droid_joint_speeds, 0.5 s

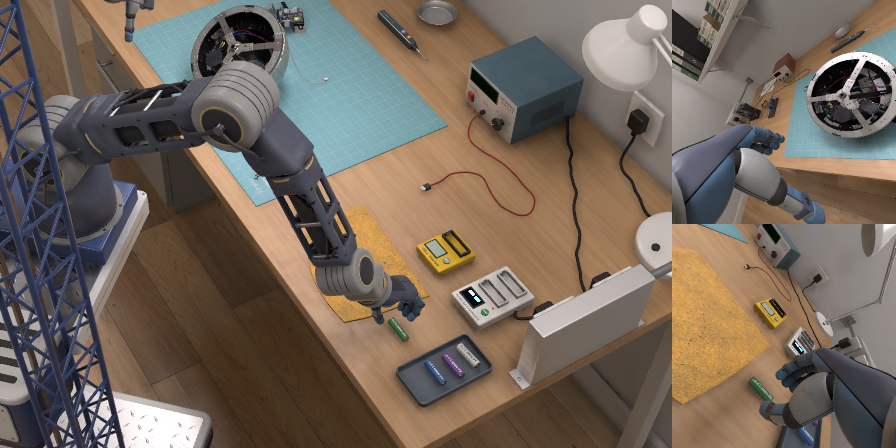R joints 96 54 -3 100 87 31 -132, 211 -686 812, -1 0 -100, 70 -71 0, 32, tips 13 18 104, 18 62 105, 3 62 105, -10 63 102. L joints -26 21 9 121 -76 23 102, 632 -94 992, 0 0 -100, -100 0 0, 81, tips 13 10 103, 18 -89 104, 3 -89 105, -11 -90 102. Torso joints 545. Camera -909 -828 2313, 65 14 -75, 24 -97 2

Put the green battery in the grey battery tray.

[0.00, 0.25, 0.04, -0.20, 0.10, -0.04, -0.10, 0.63, 0.000, 0.001, 0.000, 0.000, -0.004, 0.000, 0.000, -0.002, 0.000, 0.000, -0.004, 0.000, 0.00, 0.00, 0.00, 0.00, 0.00, 0.00, 0.00, 0.00, 0.000, 0.000, 0.000, 0.000, 0.000, 0.000, 0.000, 0.000, 0.000, 0.000, 0.000, 0.000, 0.000]
